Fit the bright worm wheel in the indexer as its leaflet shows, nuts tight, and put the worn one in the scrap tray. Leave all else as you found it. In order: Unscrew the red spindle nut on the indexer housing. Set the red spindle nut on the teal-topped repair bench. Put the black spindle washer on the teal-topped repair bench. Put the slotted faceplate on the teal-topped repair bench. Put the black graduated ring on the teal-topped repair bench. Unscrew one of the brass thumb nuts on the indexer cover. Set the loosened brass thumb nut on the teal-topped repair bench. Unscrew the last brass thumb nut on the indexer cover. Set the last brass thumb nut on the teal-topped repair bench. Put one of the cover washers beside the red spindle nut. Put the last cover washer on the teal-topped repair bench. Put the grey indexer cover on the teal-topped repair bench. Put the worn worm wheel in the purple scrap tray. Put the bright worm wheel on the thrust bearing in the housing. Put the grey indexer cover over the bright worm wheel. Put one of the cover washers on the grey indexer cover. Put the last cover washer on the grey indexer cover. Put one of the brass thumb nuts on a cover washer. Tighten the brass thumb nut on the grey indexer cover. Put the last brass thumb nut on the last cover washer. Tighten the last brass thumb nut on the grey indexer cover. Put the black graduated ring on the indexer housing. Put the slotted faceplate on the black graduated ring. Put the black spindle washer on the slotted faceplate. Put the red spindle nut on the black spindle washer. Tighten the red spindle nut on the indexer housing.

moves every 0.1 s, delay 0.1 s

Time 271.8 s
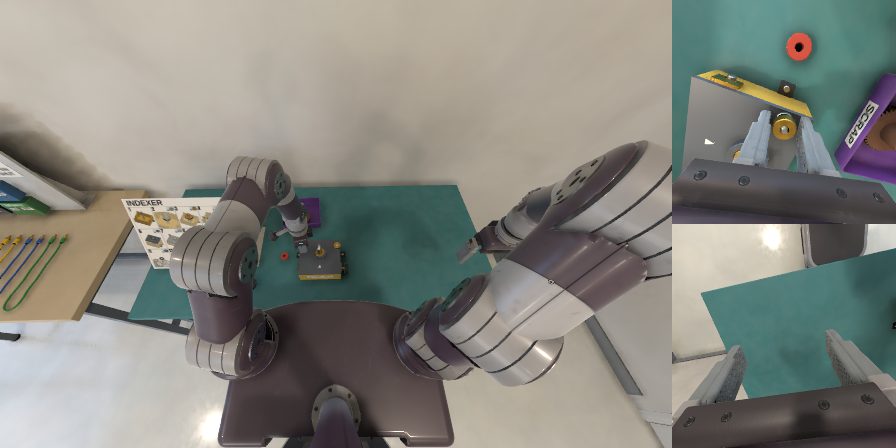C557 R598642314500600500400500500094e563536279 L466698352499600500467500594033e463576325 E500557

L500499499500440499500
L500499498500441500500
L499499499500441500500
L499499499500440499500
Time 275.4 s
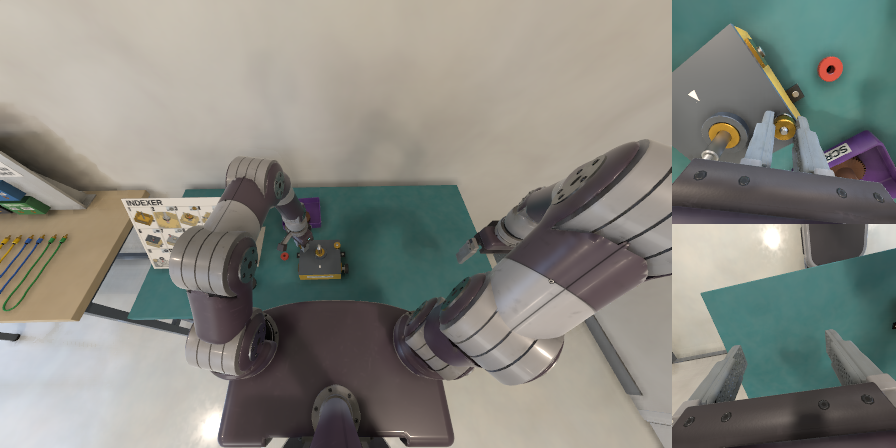C557 R598642314500600500400500500094e563536279 L466698352500600499425500566025e463576324 E500557

L500499499501560501500
L500499499500559500500
L500499499500559500500
L500499499500560500500
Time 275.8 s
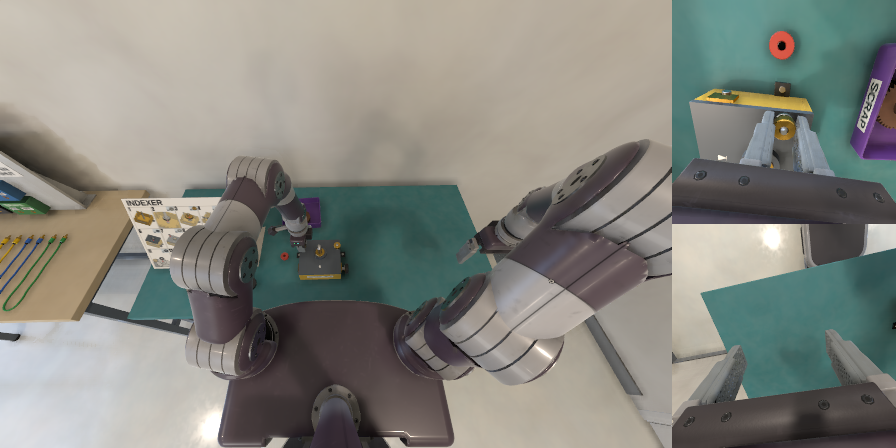C557 R598642314500600500400500500094e563536279 L466698352499600499515501599025e463576325 E500557

L500499499500560500500
L500499499501560500500
L500499499501556500500
L500499498500535500500
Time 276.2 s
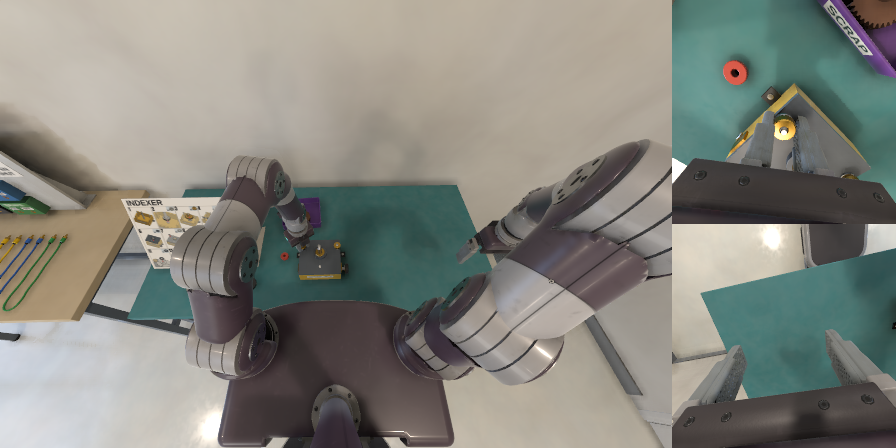C557 R598642314500600500400500500094e563536279 L466698352500600501586500550025e463576325 E500557

hold
hold
L500499498500500500500
L500499498500500500508
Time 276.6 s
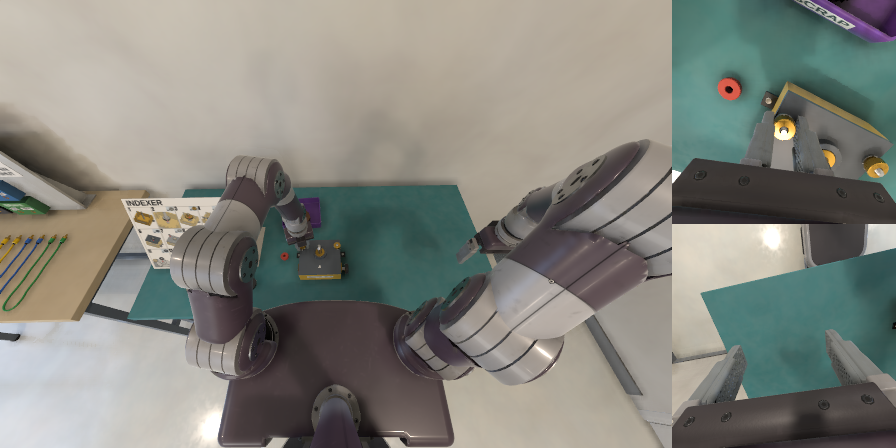C557 R598642314500600500400500500094e563536279 L466698352500600500595500531025e463576325 E500557

hold
hold
L499499500
L499499500500495500500
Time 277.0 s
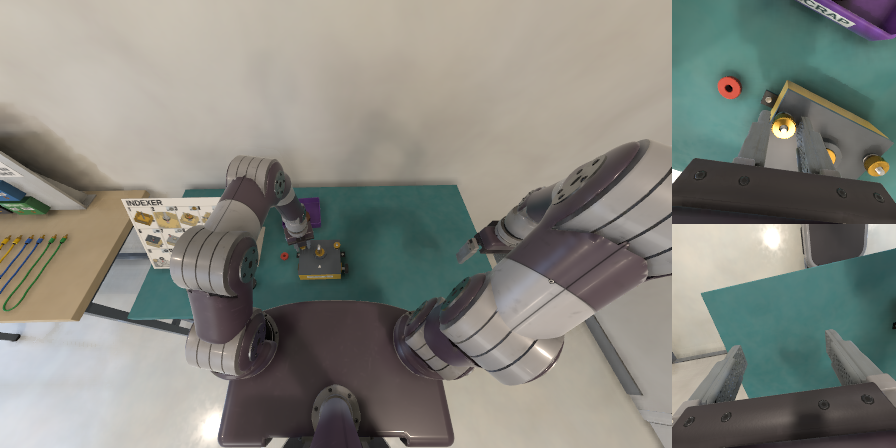C557 R598642314500600500400500500094e563536279 L466698352500600500595500531033e463576325 E500557

L499499499500475500500
L499499499500453500500
L499499499500442500500
L499500499500440499500
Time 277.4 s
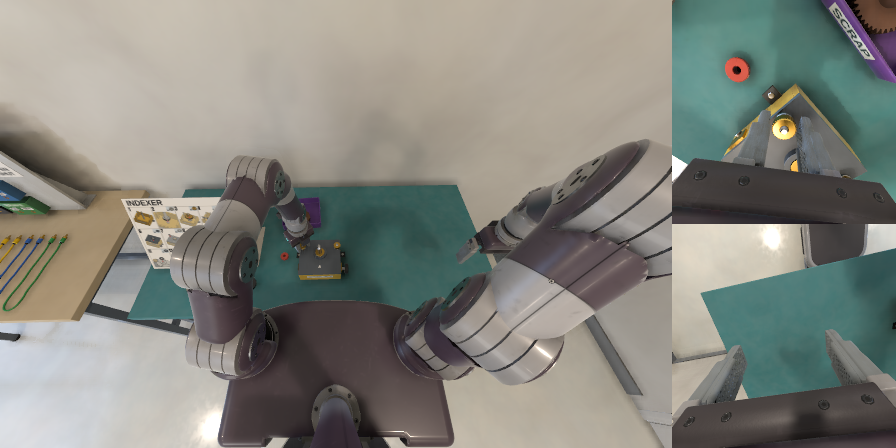C557 R598642314500600500400500500094e563536279 L466697352499600500570500571033e463576325 E500557

L500500499500440499500
L500499499500441500500
L500499499500441500500
Re500499500 L499499499500440500500e499502496
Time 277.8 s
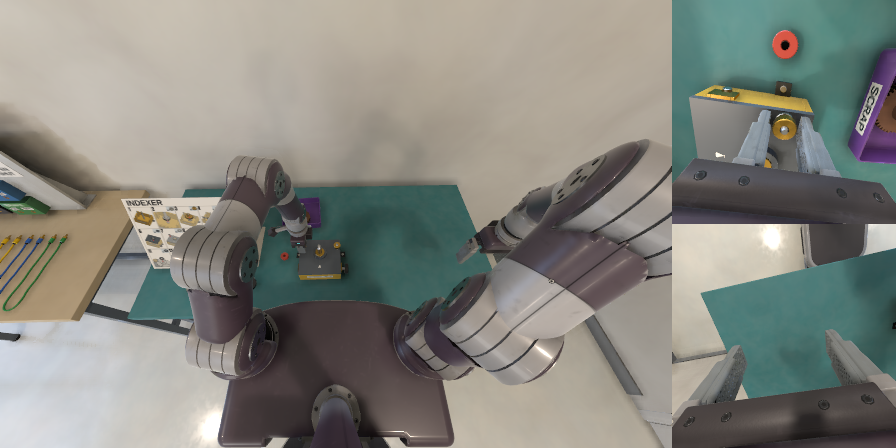C557 R598642314500600500400500500094e563536279 L466698352499600500488500599033e463576325 E500557

L499499499500440500500
L499499498500440500500
L500499499500441499500
L500500499500441499500
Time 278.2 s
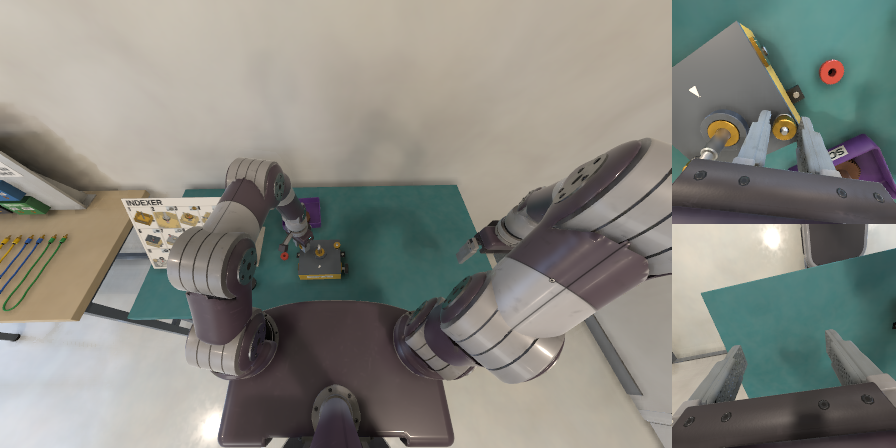C557 R598642314500600500400500500094e563535279 L466697352499600499415500553033e463576324 E500557

L499500499500440499500
L499499499500440500500
L499499499500440500500
L500499499500440499500
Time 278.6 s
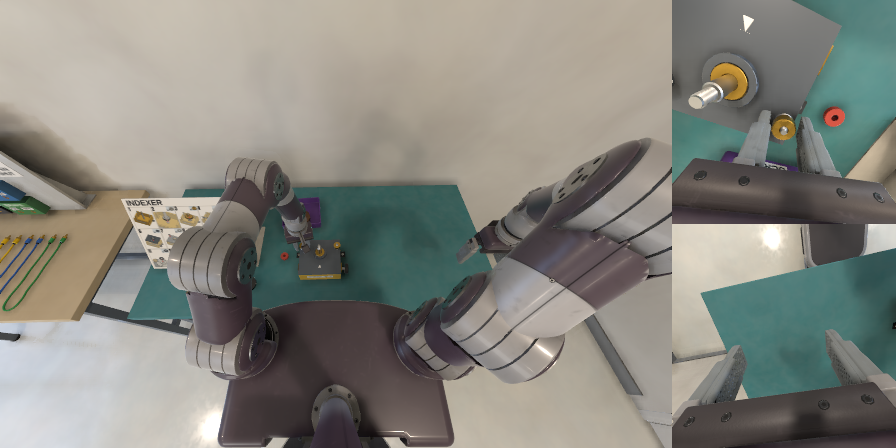C557 R598642314500600500400500500094e563536279 L466697352500600499406500466033e463577324 E500557

L500499499500441499500
L499499499500441500500
L499499499500441500500
L500499499501441500500
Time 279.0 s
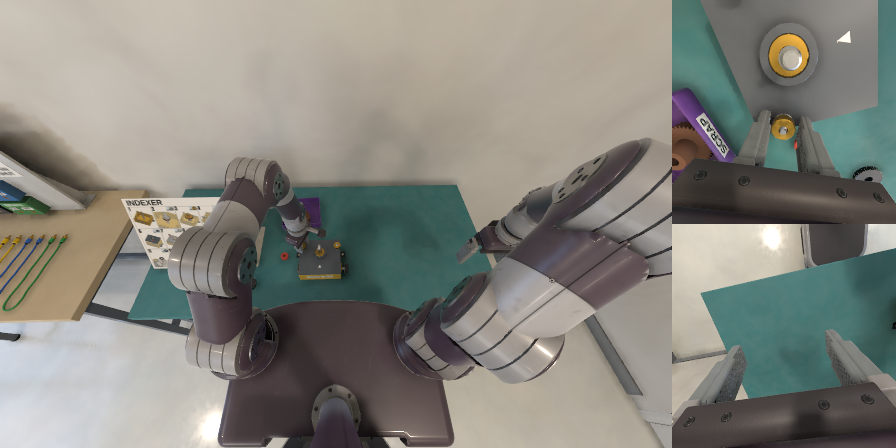C557 R598642314500600500400500500094e563536279 L466697352500600499467500405033e462576324 E500557

L500500499501441500500
L500499499500441499500
L499499499500440499500
L499499499500444500489
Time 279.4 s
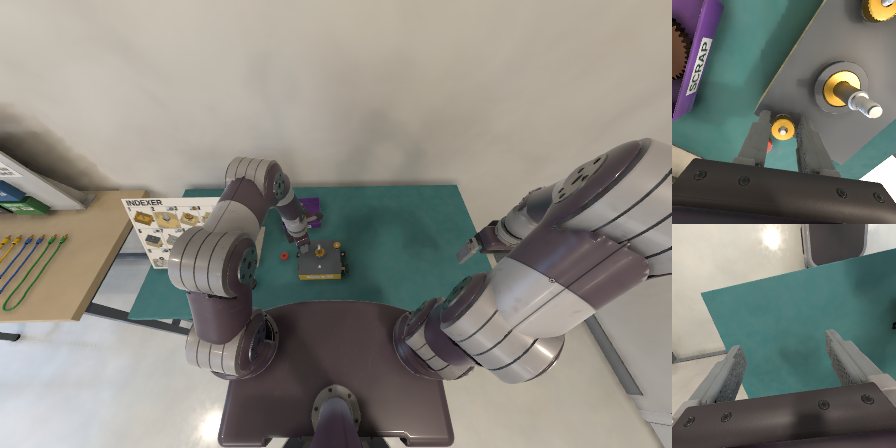C557 R598642314500600500400500500094e563536279 L466697352501600500553500415033e463576324 E500557

L499500499500466500500
L500500498500488500500
L500500499500498500500
L500500499500504500500
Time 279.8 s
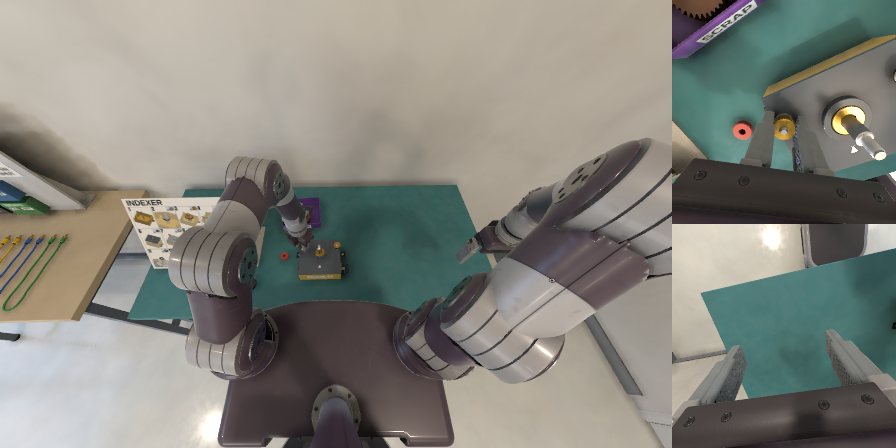C557 R598642314500600500400500500094e563536279 L466697352500600500583500445025e463576324 E500557

L500500499500525500500
L500500499500548500500
L500500498500558500500
L500500498500559500500
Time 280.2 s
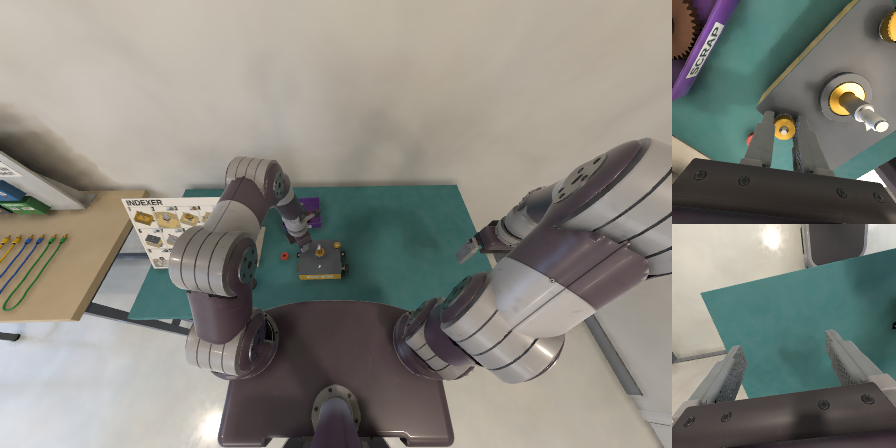C557 R598642314500600500400500500094e563536279 L466697352500600500549500413025e463576324 E500557

L500500498500560500500
L500500498500560500500
L500500498500560500500
L500500498500559500500
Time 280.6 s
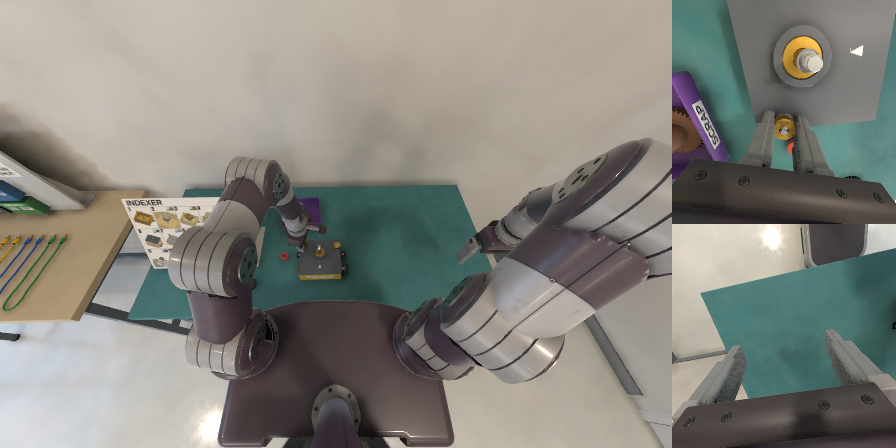C557 R598642314500600500400500500094e563535279 L466698352501600500462500407025e463576324 E500557

L500500498501559500500
L500500498501559500500
L500500498500560501500
L500500498500560501500
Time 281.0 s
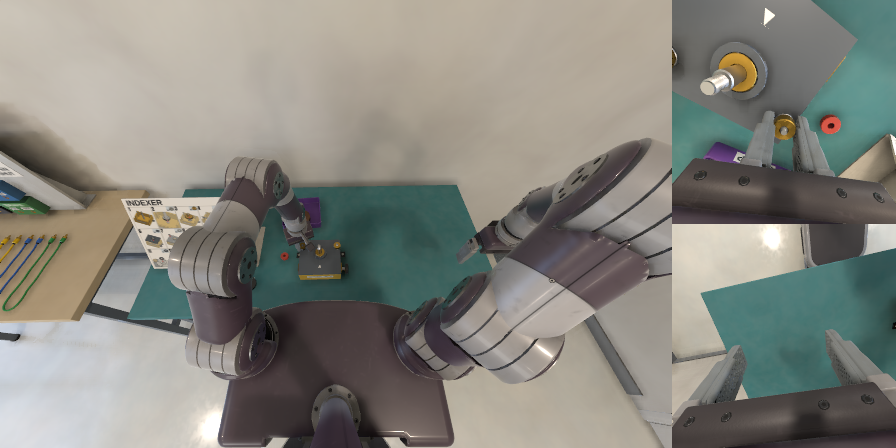C557 R598642314500600500400500500094e563535279 L466698352500600500404500471025e463576324 E500557

L500499499500560500500
L500499499500560500500
L500499499500559501500
L500499499500559501500
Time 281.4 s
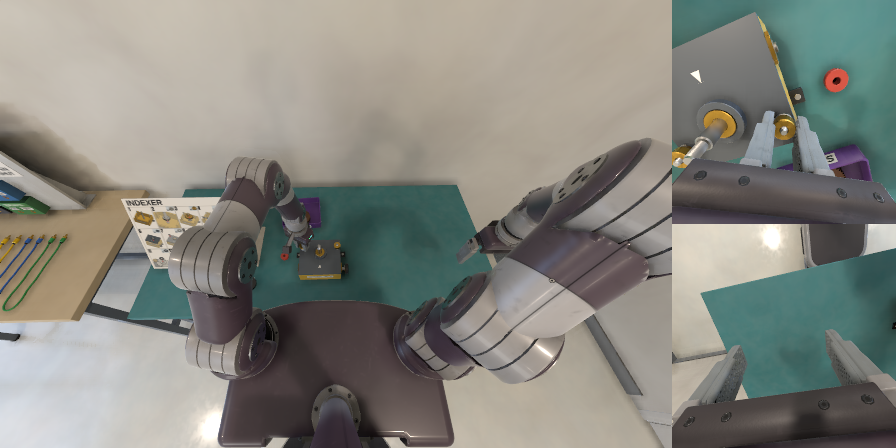C557 R598642314500600500400500500094e563535279 L466698352500600500418500557025e463576324 E500557

L500499499500560500500
L500499499500560500500
L500500499500560500500
L500500499500559500500
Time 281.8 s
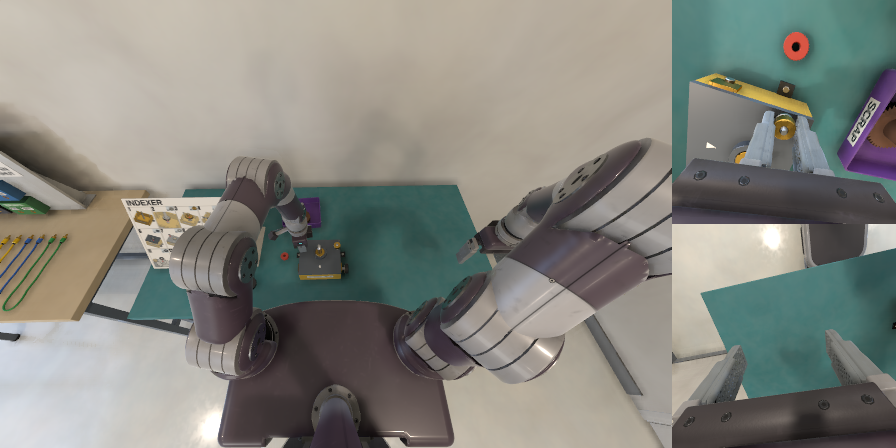C557 R598642314500600500400500500094e563535279 L466698352500600500493500600025e463576324 E500557

L500500499501560500500
L500500499501560500500
L500499498500559501500
L500499498500555501500
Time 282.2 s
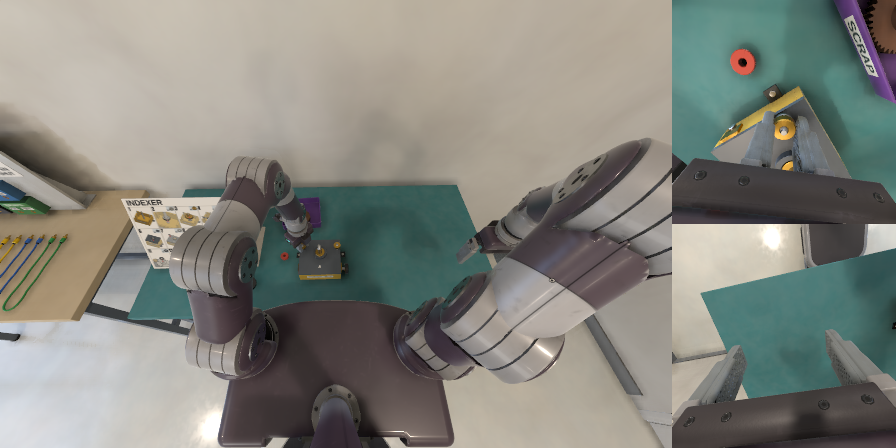C557 R598642314500600500400500500094e563536279 L466698352500600500566500576025e463576325 E500557

L500499498500535500500
hold
hold
hold
